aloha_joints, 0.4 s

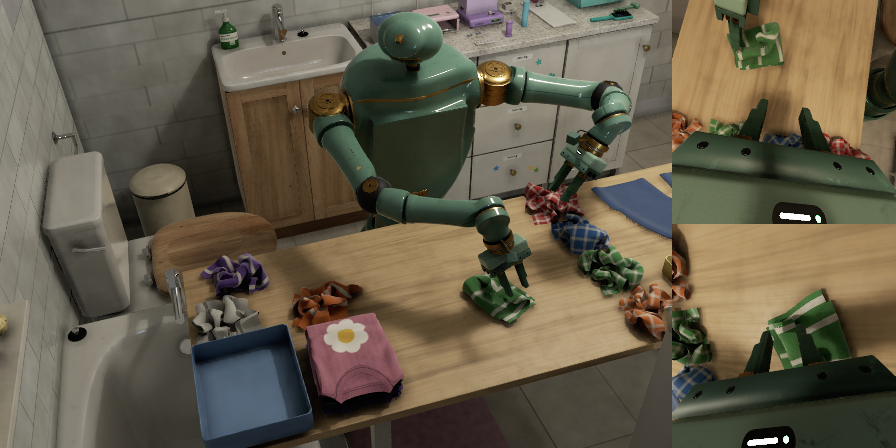R joints 87 -2 -71 55 90 -88 72, 647 68 65, 25 28 -93, 16 -96 -24, 34. L joints 86 66 -58 106 142 -98 -21, 496 249 200, 7 -57 -82, -100 0 -8, 45. Torso joints 236. Base. Camera 1736 -585 1243, -77 16 -62, 26 96 -7
[1.495, 1.144, -1.014, 1.854, 2.479, -1.717, -0.367, 0.41, 1.517, -0.033, -1.241, 0.963, 1.567, -1.540, 1.254, 0.31, 0.236, 0.000, 0.000, 0.000]

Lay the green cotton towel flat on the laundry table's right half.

[1.495, 1.144, -1.014, 1.853, 2.479, -1.717, -0.368, 0.41, 1.504, -0.035, -1.241, 0.953, 1.549, -1.514, 1.235, 0.31, 0.236, 0.000, 0.000, 0.000]
